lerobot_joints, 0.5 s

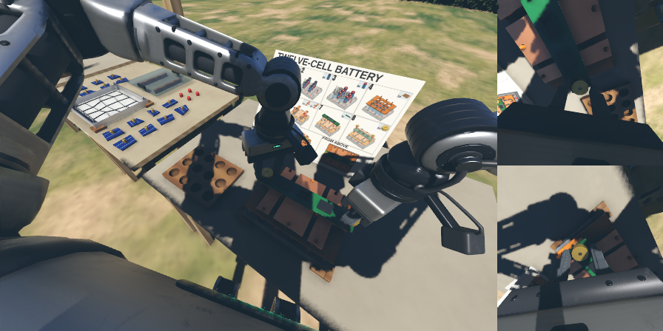R joints 102 47 -102 135 -87 82 -138, 300 -142 125, 0 0 -100, -71 71 0, 37. L joints 108 23 -109 112 101 -73 119, 364 48 125, 0 0 -100, -57 82 0, 37. Torso joints 429. Base. Head 16 50. Camera 114 22 447, 61 18 -77, 28 -96 0
{"right_j1.pos": 101.9, "right_j2.pos": 46.8, "right_j3.pos": -102.3, "right_j4.pos": 134.6, "right_j5.pos": -86.6, "right_j6.pos": 81.6, "right_j7.pos": -138.4, "right_grip.pos": 34, "left_j1.pos": 107.8, "left_j2.pos": 23.4, "left_j3.pos": -108.8, "left_j4.pos": 112.3, "left_j5.pos": 101.5, "left_j6.pos": -73.3, "left_j7.pos": 119.4, "left_grip.pos": 34, "t1.pos": 429.1, "forward.pos": 0.0, "left.pos": 0.0, "turn_left.pos": 0.0, "pan.pos": 16.5, "tilt.pos": 50.4}

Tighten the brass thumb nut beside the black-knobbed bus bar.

{"right_j1.pos": 101.5, "right_j2.pos": 46.8, "right_j3.pos": -101.9, "right_j4.pos": 134.5, "right_j5.pos": -86.6, "right_j6.pos": 81.9, "right_j7.pos": -150.2, "right_grip.pos": 16, "left_j1.pos": 109.6, "left_j2.pos": 22.8, "left_j3.pos": -110.7, "left_j4.pos": 112.4, "left_j5.pos": 102.6, "left_j6.pos": -71.6, "left_j7.pos": 151.9, "left_grip.pos": 34, "t1.pos": 429.0, "forward.pos": 0.0, "left.pos": 0.0, "turn_left.pos": 0.0, "pan.pos": 16.4, "tilt.pos": 50.3}
